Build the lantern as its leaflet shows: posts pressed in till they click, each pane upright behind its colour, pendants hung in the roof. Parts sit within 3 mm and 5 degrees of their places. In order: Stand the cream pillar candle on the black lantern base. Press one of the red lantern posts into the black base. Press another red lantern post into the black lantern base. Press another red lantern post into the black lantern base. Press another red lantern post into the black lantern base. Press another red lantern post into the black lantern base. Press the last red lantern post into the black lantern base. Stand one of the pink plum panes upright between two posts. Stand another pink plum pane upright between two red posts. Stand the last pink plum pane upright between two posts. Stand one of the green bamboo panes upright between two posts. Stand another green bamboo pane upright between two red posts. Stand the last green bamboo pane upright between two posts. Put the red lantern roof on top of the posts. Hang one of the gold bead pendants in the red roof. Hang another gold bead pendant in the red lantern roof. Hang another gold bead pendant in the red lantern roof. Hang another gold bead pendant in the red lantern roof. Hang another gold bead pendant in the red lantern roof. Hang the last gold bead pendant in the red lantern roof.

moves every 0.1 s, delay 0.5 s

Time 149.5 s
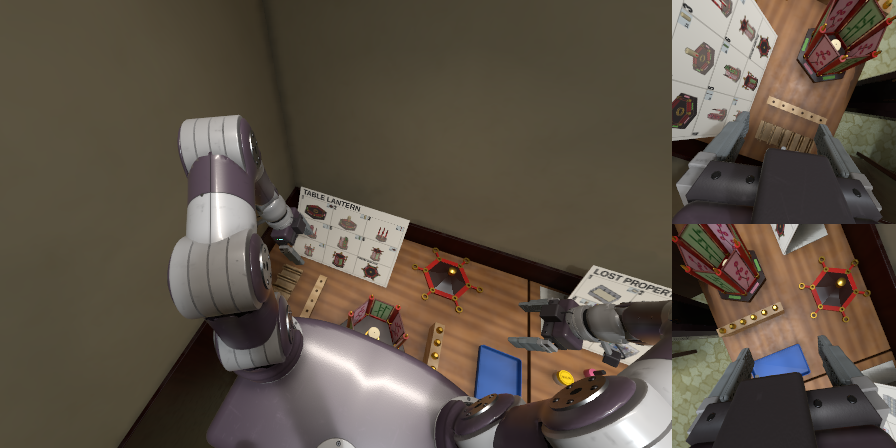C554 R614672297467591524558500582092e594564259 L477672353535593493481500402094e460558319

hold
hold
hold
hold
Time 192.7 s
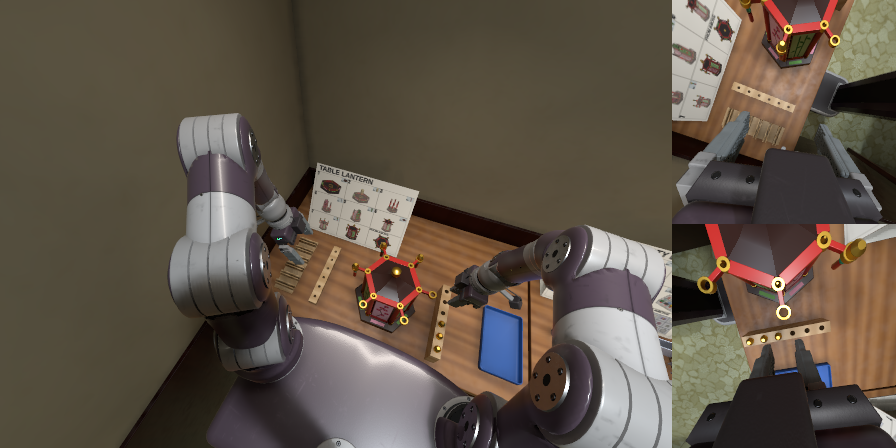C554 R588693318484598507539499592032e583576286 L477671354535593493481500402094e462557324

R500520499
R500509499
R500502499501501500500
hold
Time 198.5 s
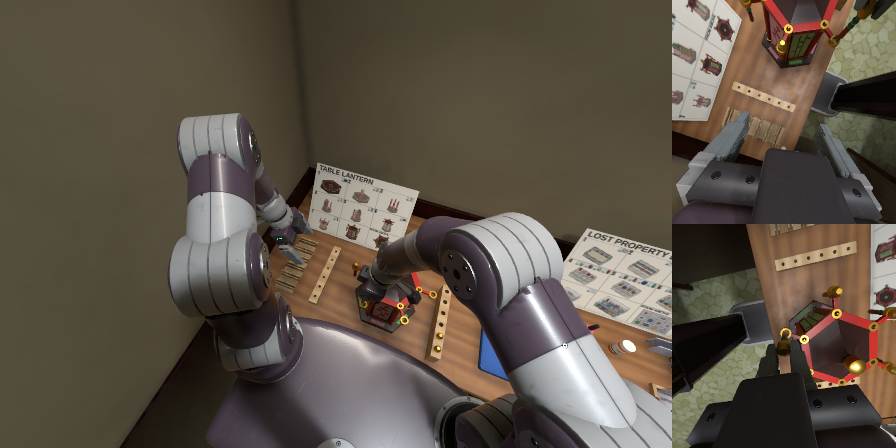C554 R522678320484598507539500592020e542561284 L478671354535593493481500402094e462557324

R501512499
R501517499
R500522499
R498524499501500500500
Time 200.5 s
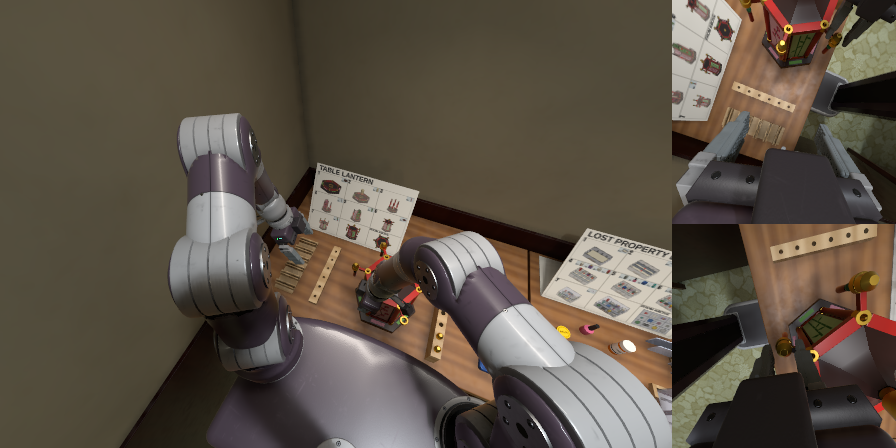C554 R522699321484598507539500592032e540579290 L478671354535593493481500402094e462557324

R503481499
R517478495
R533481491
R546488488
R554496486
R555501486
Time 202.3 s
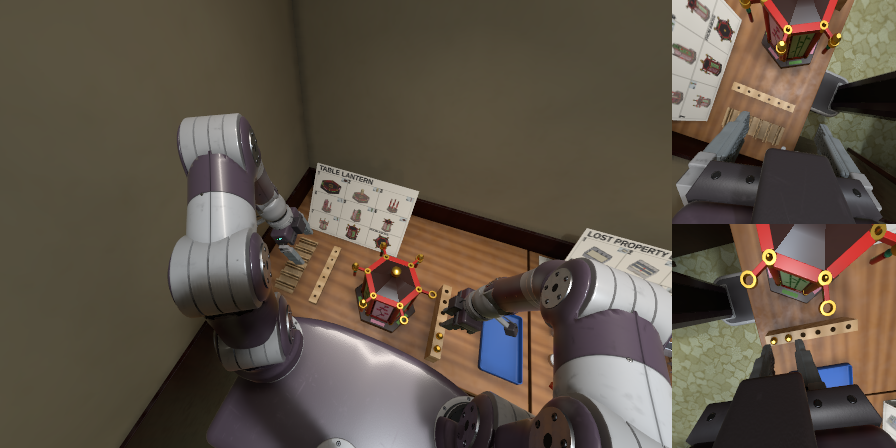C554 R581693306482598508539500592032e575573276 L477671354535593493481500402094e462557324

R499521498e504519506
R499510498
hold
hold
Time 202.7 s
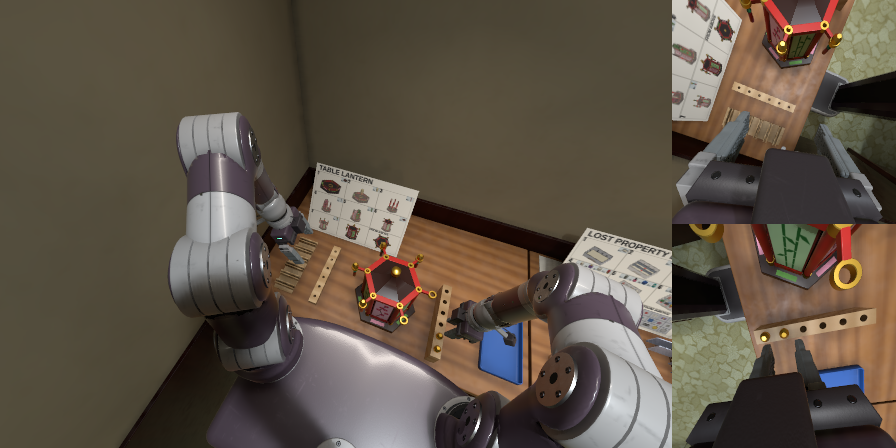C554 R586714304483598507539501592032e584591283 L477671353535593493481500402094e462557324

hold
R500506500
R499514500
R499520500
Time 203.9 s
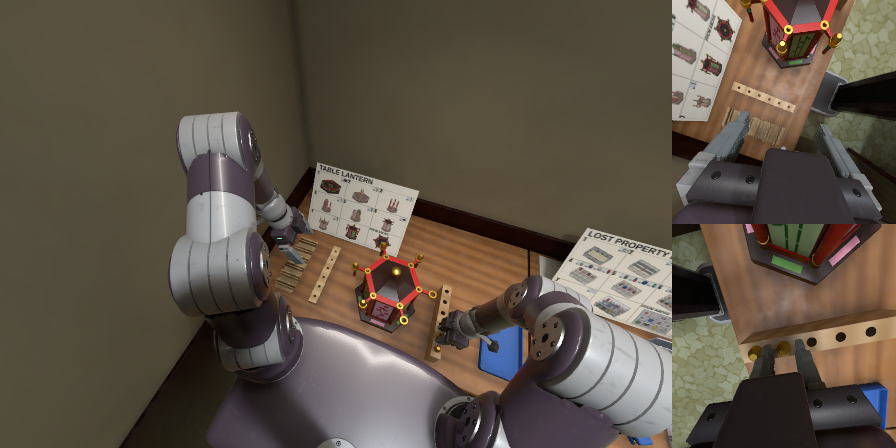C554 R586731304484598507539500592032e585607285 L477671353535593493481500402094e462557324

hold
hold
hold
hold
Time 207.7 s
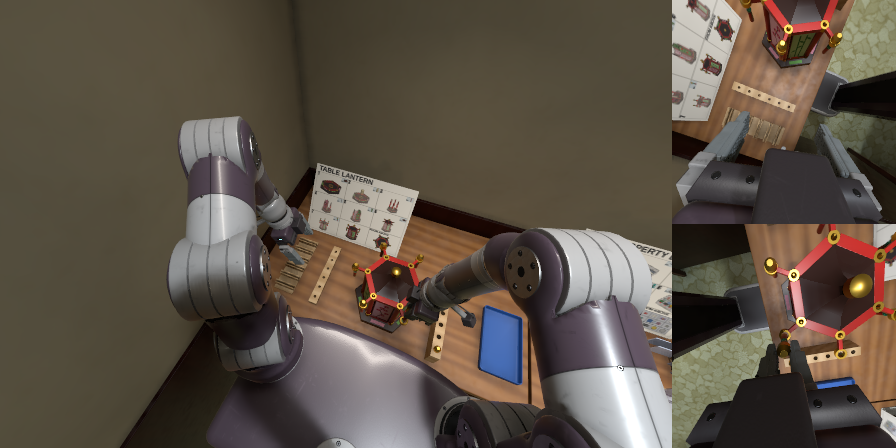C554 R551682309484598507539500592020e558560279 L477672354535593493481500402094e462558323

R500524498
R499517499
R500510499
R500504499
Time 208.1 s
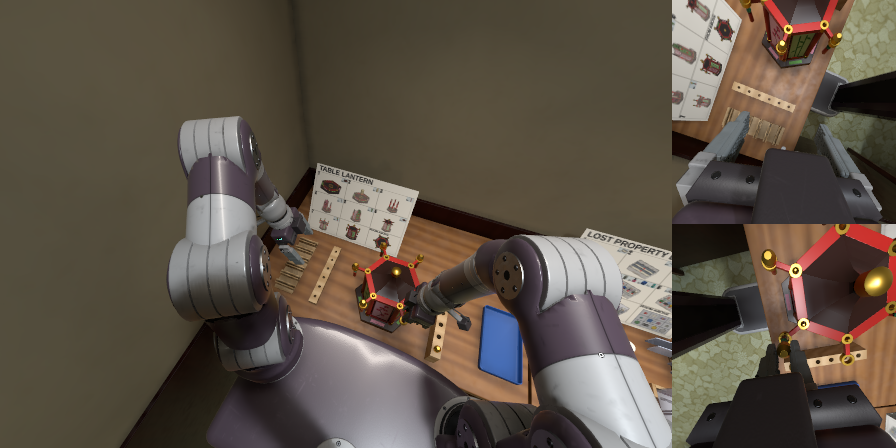C554 R551691309484598506539500592020e559569282 L477672354535593493481500402094e462558323

hold
hold
hold
R500501498500500500514
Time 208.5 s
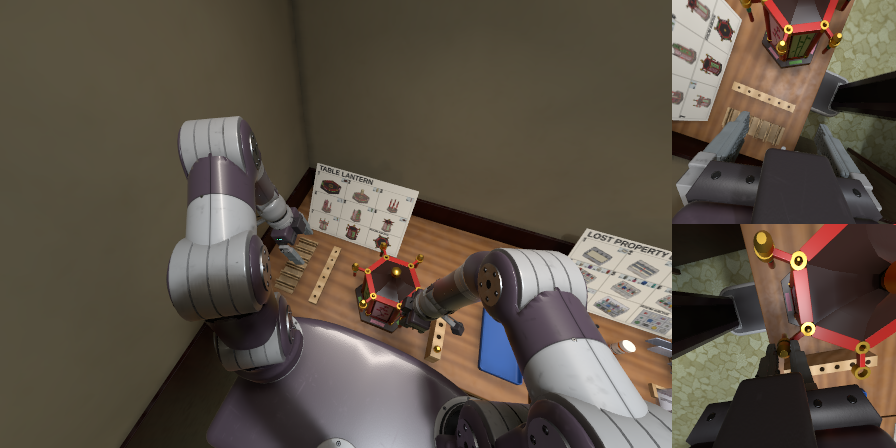C554 R551699309484598507539500592020e559576283 L477672354535593493481500402094e462558323

R500501498500500500512
hold
hold
hold
hold
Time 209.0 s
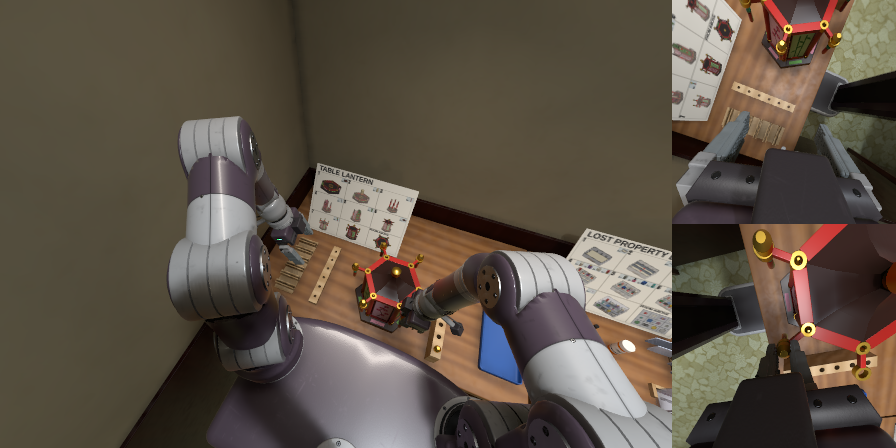C554 R551699309484598507539499592020e559576282 L477672354535593493481500402094e462558323

R501489499
R504480498
R516479491499500499500
R530483484499500497500
R543490480498500496500
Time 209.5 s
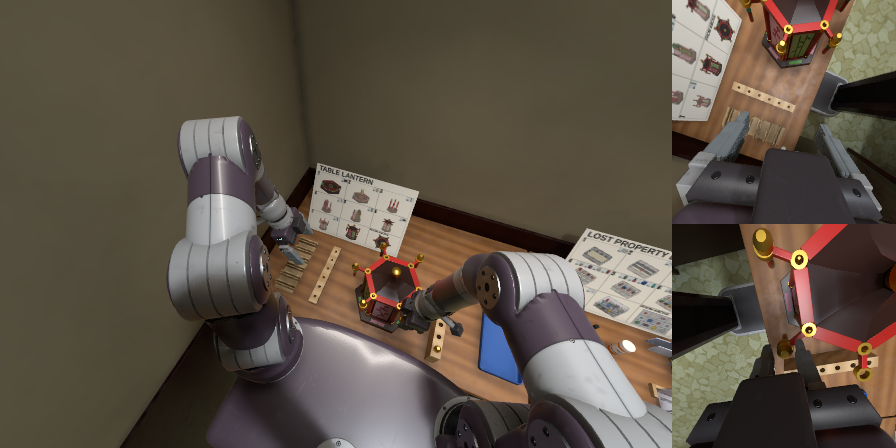C554 R551700308484598507539500592032e558577282 L477672354535593493481500402094e462558323

R551497479498500496500
R552507479498500496500
R548517480498500496500
R533534486
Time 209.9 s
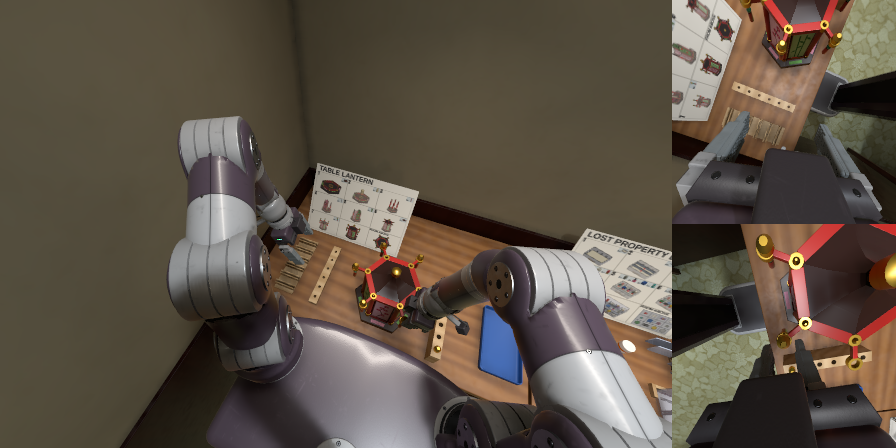C554 R555693306485599507539500592032e562569279 L478672354535593493481500402094e462558323

R515547494499500497500
R504550496e508546513 Le500500501
R500546496
R500534497
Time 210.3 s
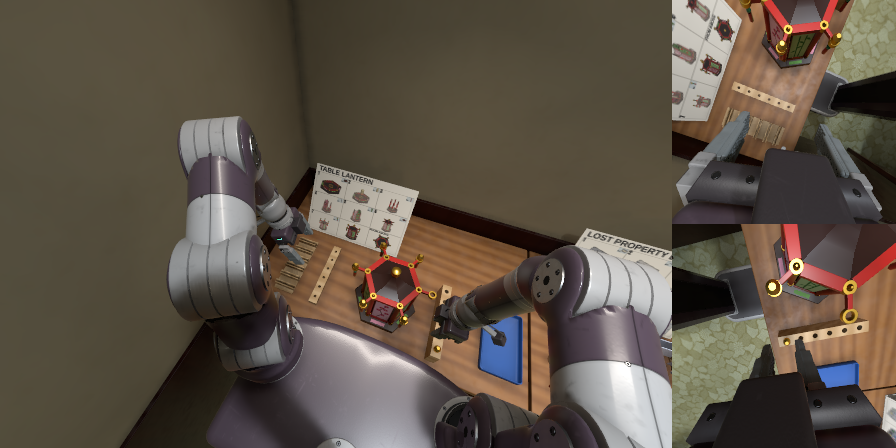C554 R575693298489599505539500592032e574570277 L477672354535593493481500402094e462558323

R500522499
R500510499
hold
hold
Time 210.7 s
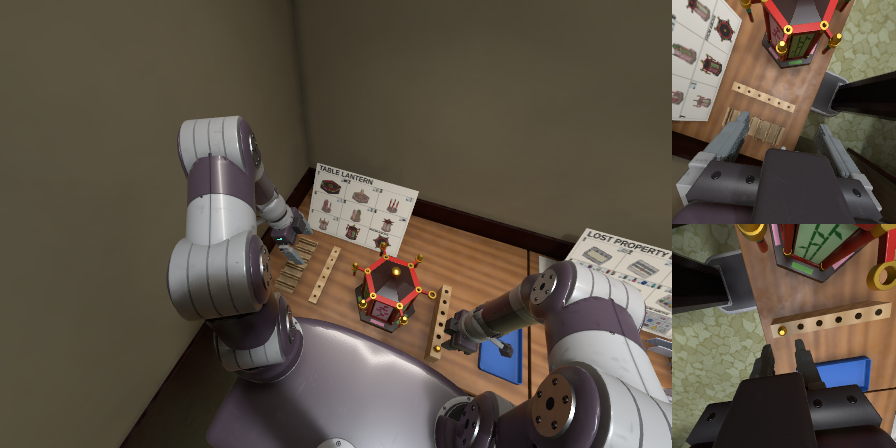C554 R581712296491600503539500592032e579588281 L477671354535593493481500402094e462557323

hold
R501507499
R501514498
R500519497
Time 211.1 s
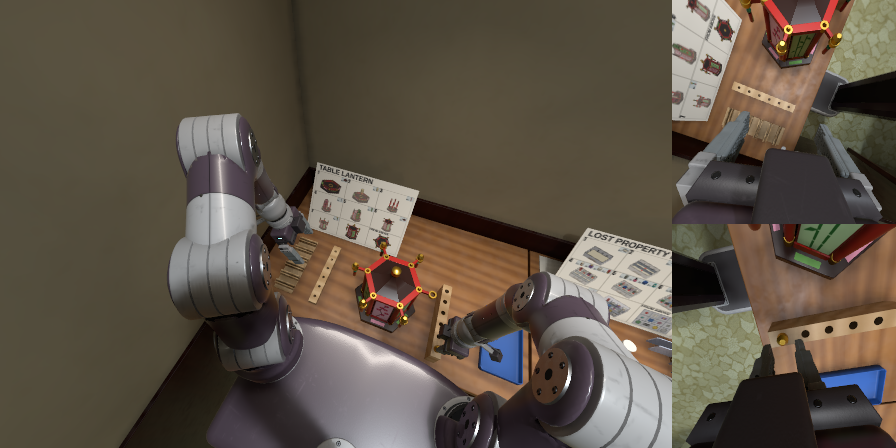C554 R581720296492600503539500592032e579594281 L477671353535593493481500402094e462557323

R500520497
R500517498
R500512498
hold
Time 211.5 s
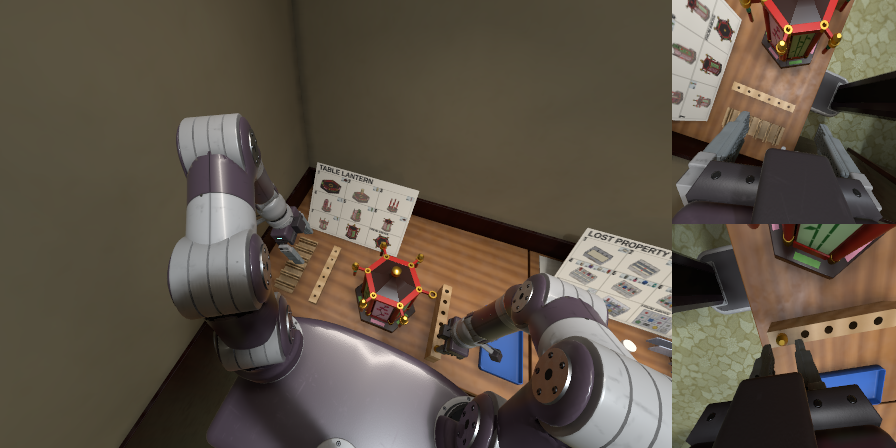C554 R582721296492600504539500592032e579595281 L477671354535593493481500402094e462557323

hold
R500499500
R500500499500500500468
R500500499
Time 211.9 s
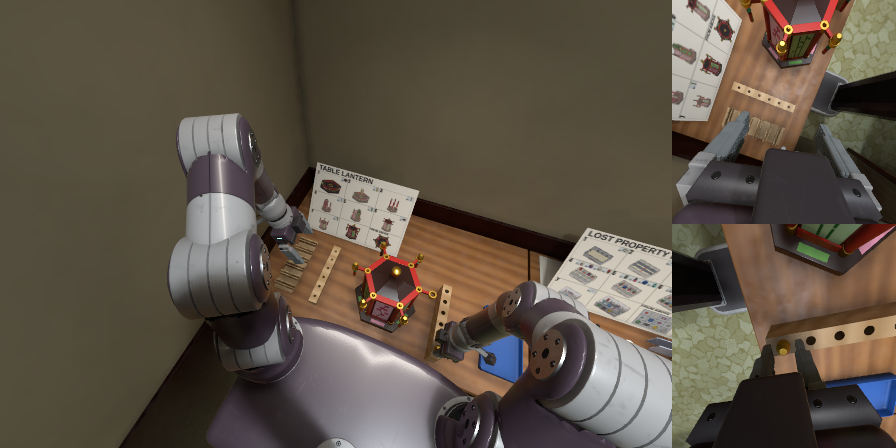C554 R582730295492600503539500592032e580605282 L477671354535593493481500402094e462557323

hold
hold
hold
hold
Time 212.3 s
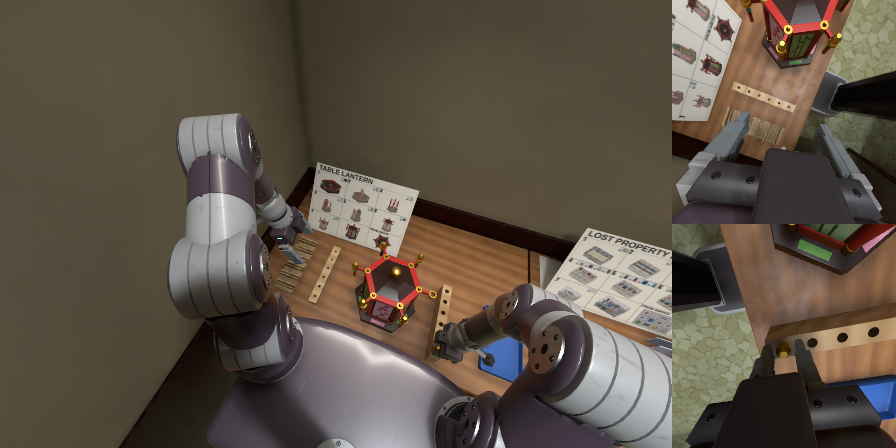C554 R582731295492600504539500592027e580605282 L477671354535593493481500402094e462557323

R499492499
R499483499
R499471498
R500461498e502462501 Le500500499
R500456498
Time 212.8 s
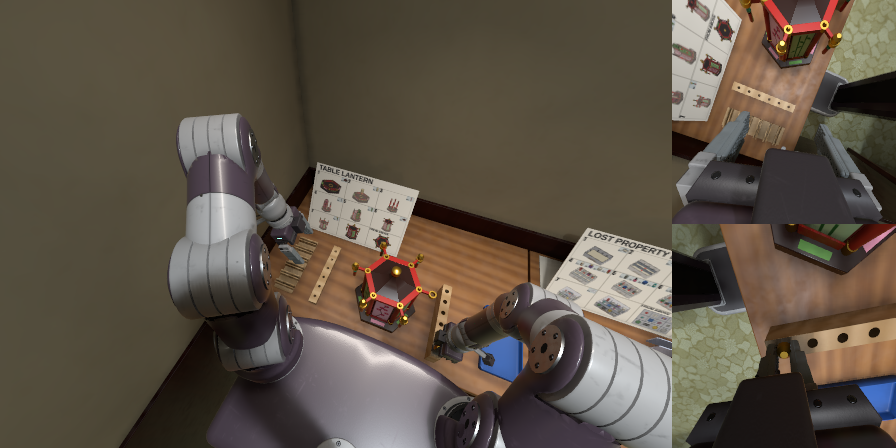C554 R582731295492600503539500592020e580605282 L477671354535593493481500402094e462557323

R499456499
R500454499
R501450499
R500449499
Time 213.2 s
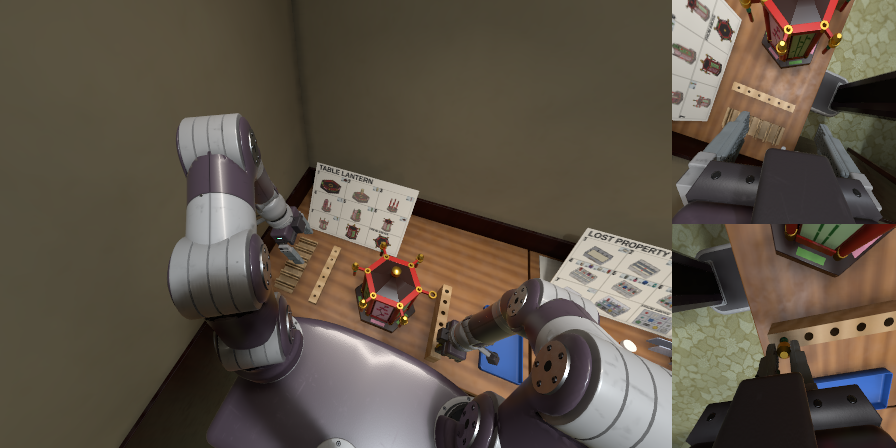C554 R582720295493600504539499592020e579594281 L477671353535593493481500402094e462558323

R498450501
R497450504
R496454510
R495468525
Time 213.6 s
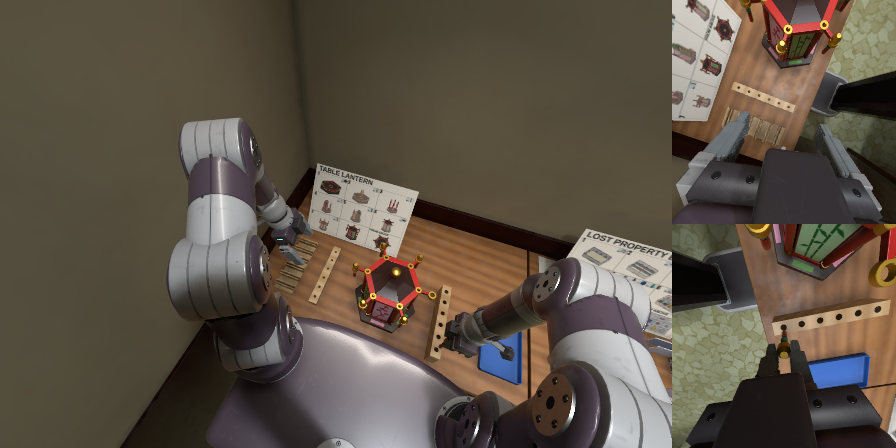C554 R582701295493600504539499592020e579575280 L477672354535593493481500402094e462558323

R494484541
R494493550
R495497552
R495501546
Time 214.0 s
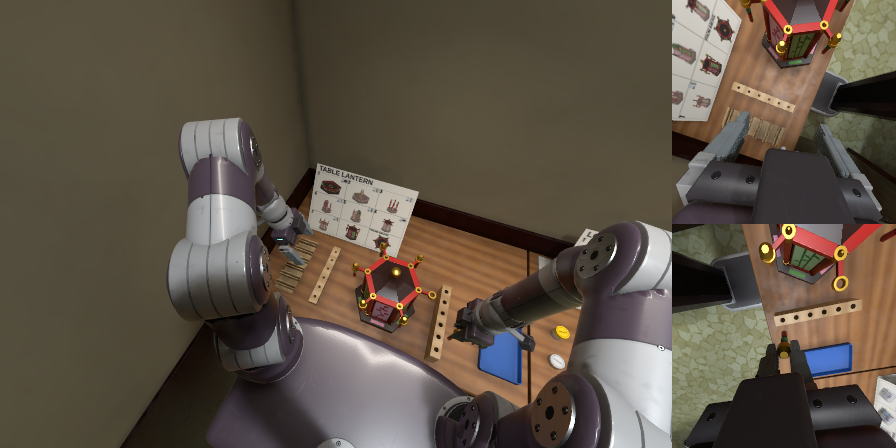C554 R581680297493600504539499592020e577555280 L477672354535593493481500402094e462558323

R494505538
R495507524
R497508513
R498505505
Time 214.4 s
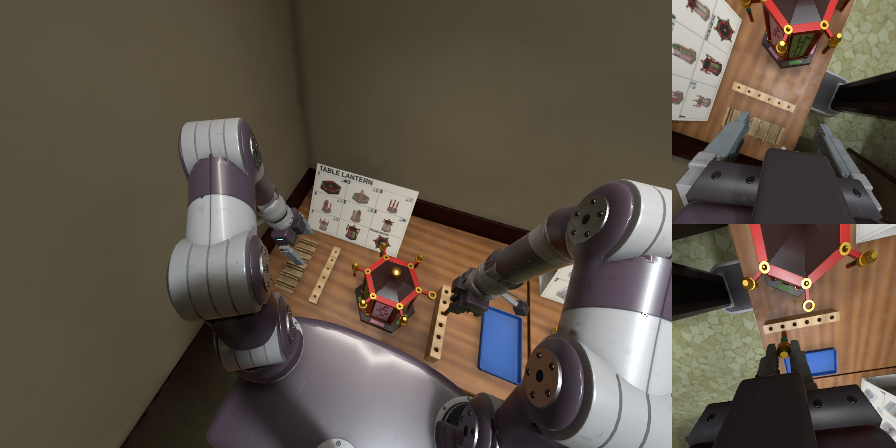C554 R579676316493600503539500592020e574554290 L477672353535593493481500402094e462558323

hold
R500499499
hold
R500500499
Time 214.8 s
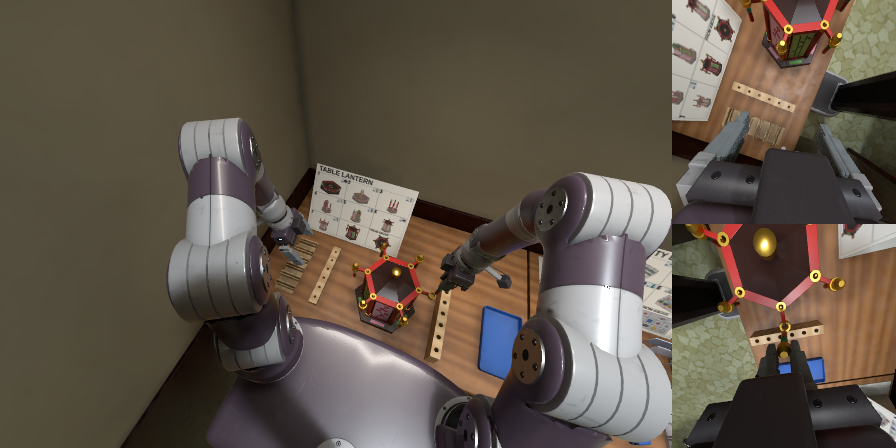C554 R577679328492600503539500592020e572559296 L477672353535593493481500402094e462558323

R500504497
R499508496
R499510496
R499510497
R499511498
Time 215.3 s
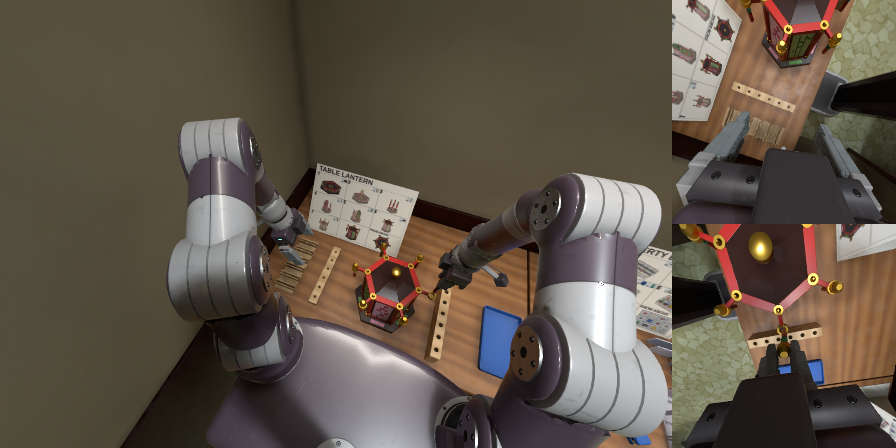C554 R577679329492600504539500592020e572559297 L477672353535593493481500402094e462558323

R499513498
R499518498
R500524498
R501526498
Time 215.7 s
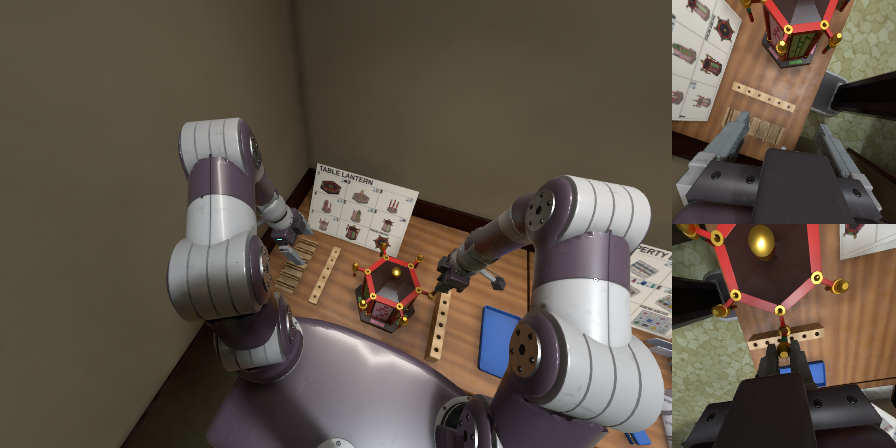C554 R576683328492600503539500592020e573562299 L477672353535593493481500402094e462558323

R501524497
R501518497
R500510498
R500504498
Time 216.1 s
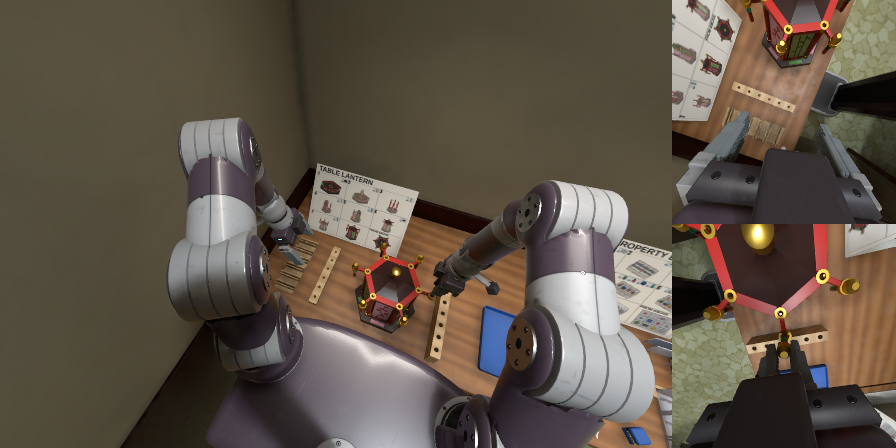C554 R576692327492600503539500592020e574569302 L477672353535593493481500402094e462558323

hold
hold
R500500498500500500515
R500500498500500500512
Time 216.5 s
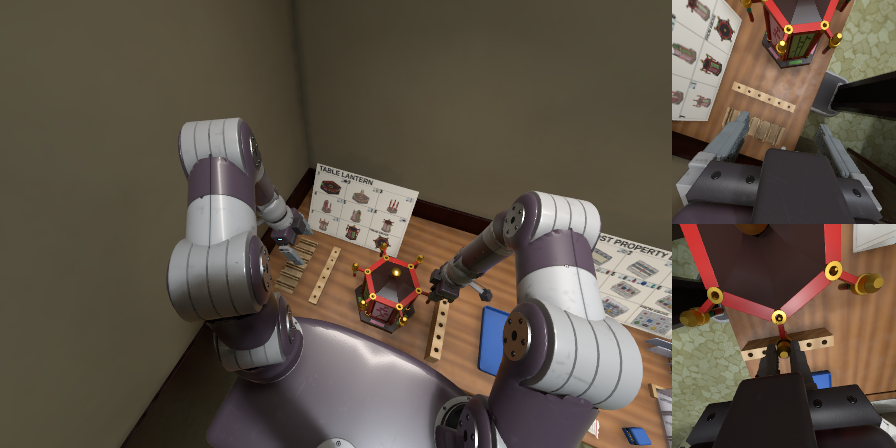C554 R576699327492600503539500592020e574575304 L477672353535593493481500402094e462558322

hold
hold
hold
R500499499
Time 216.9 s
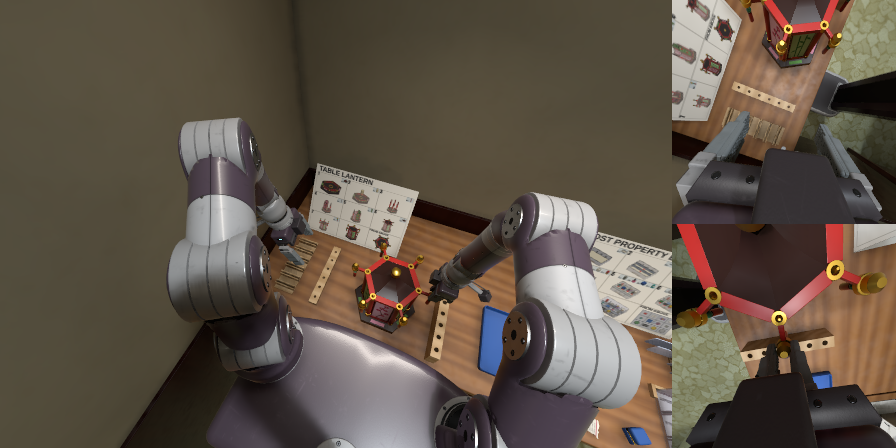C554 R576700327492600504539500592020e575576305 L477672353535593493481500402094e462558323

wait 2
R500491499
R499482499501500501500
R501468497502502503500
R505459492503504505515
R515461484504506508500
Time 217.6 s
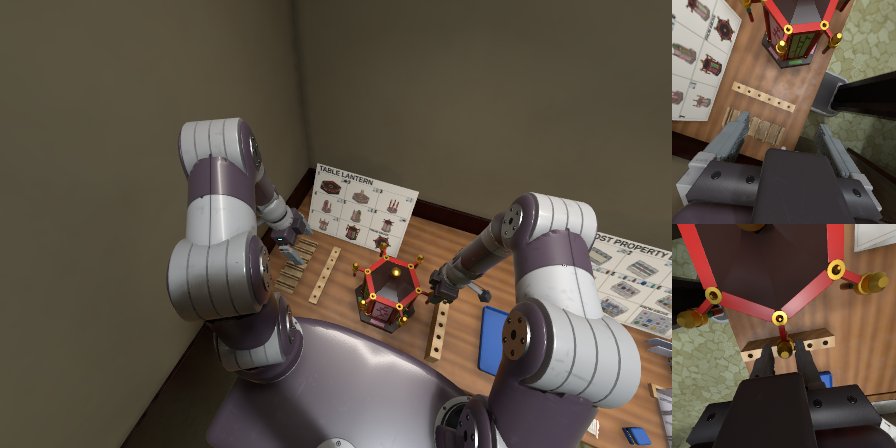C554 R576700327492600504539500592032e574576305 L477672353535593493481500402094e462558323

R525471477504506509523
R532482472504506509500
R535490470504506509515
R538494470504505508500
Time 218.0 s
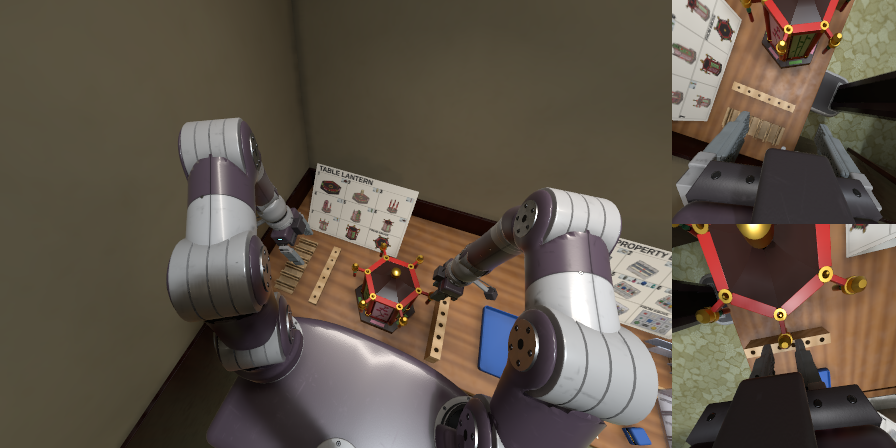C554 R576690326490599506541499591032e574570301 L477672353535593493481500402094e462558322

R539495470504505507512
R536495471503505507500
R532496474502505506504
R523497480502503504500
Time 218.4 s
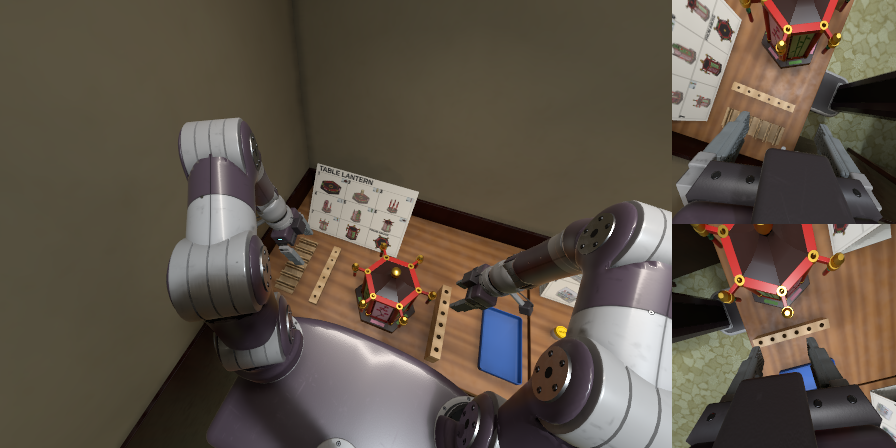C554 R587679317478597514549498587076e582560287 L477672354535593493481500402094e462558323

R514499486501502502500
R506499493500501501500
hold
R499499499
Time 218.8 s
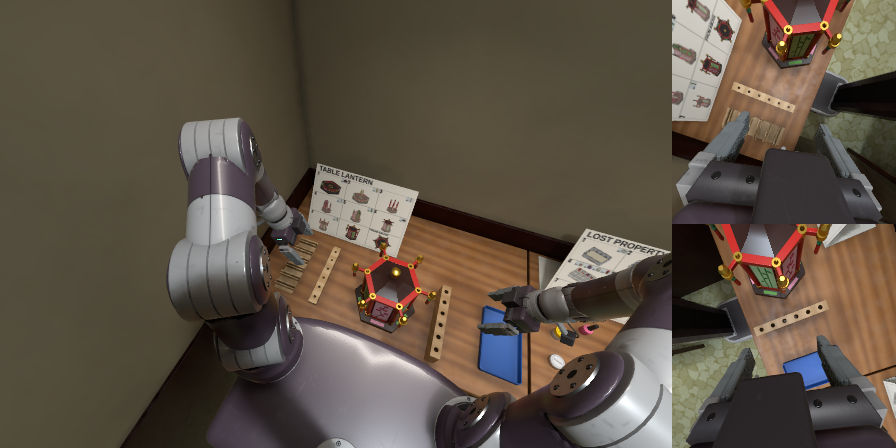C554 R602677306469593522555499583094e595561275 L477672354535593493481500402094e462558323

hold
hold
hold
hold
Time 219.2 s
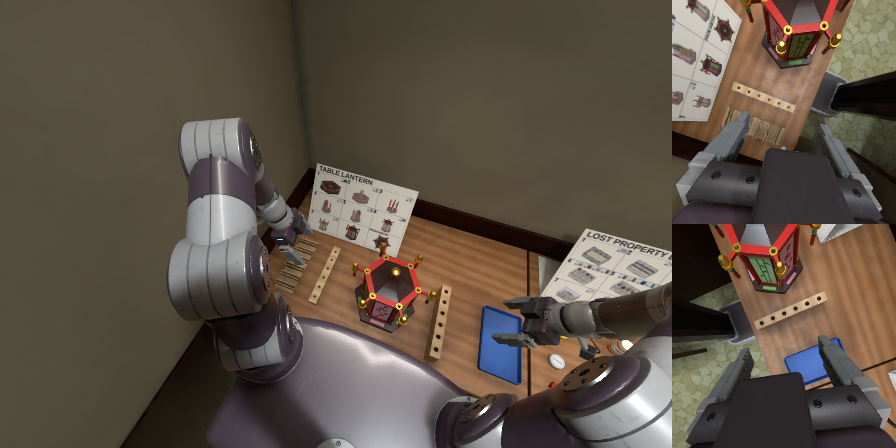C554 R608677301466591524558500582094e600562270 L477672354535593493481500402094e462558323

hold
hold
hold
hold
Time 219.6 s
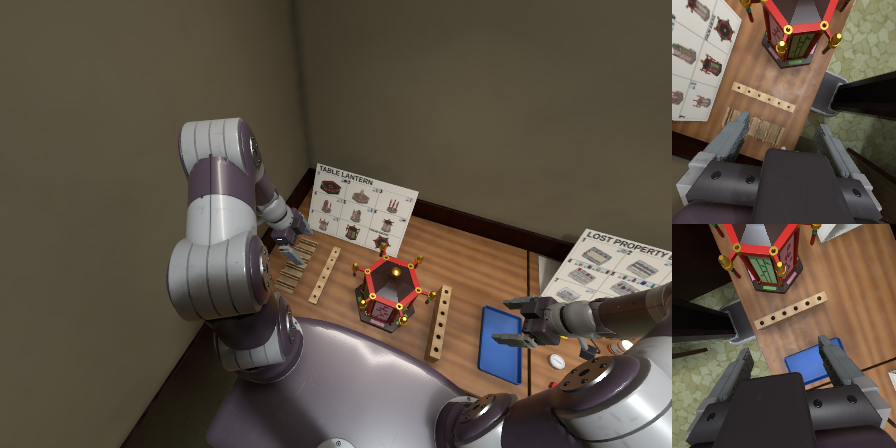C554 R608677301467591524557500582094e600562270 L477672354535593493481500402094e462558323

hold
hold
hold
hold
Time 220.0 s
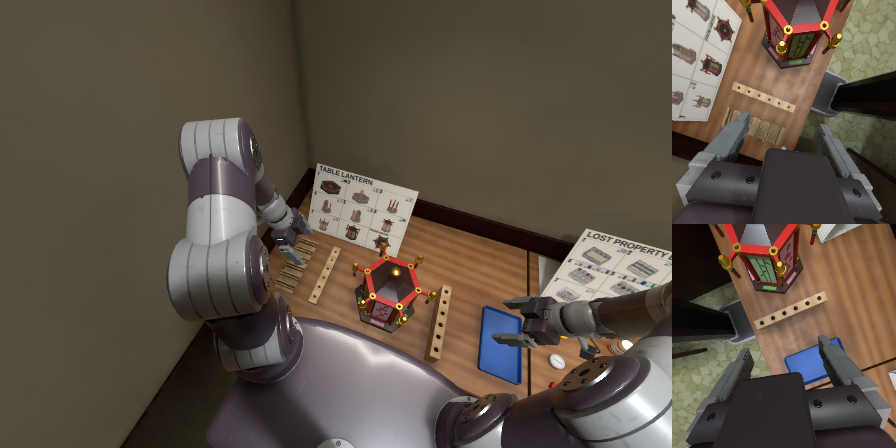C554 R608677301467591524557500582094e600562270 L477672354535593493481500402094e462558323

done
